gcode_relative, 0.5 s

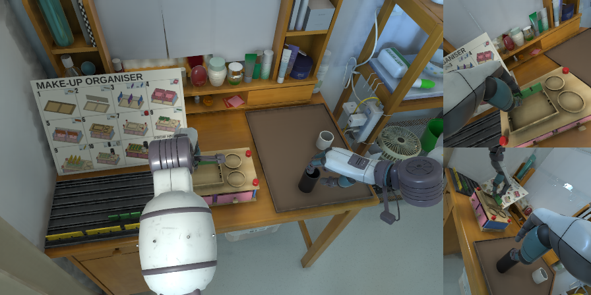R 531 -7 890, 38 8 -92, 80 48 37, 12, tips 21 35 153, 23 81 155, 9 55 93. L 710 296 875, 3 -14 -99, -97 25 -7, 0, tips 22 -48 153, 30 -67 155, 6 -68 154. Base. Camera 223 442 1605, 55 -26 -79, -39 -92 4

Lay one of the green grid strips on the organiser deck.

T1 G91 G1 X0.0 Y0.0 Z0.0 A0.0 B0.0 C0.0 S12.4
T2 G91 G1 X-0.8 Y0.0 Z-2.5 A1.4 B-0.3 C0.5 S0.0
T2 M100 (thumb) 1.9 -10.0 -3.9
T2 M100 (index) 0.5 5.9 -2.9
T2 M100 (middle) -0.2 2.6 -1.5
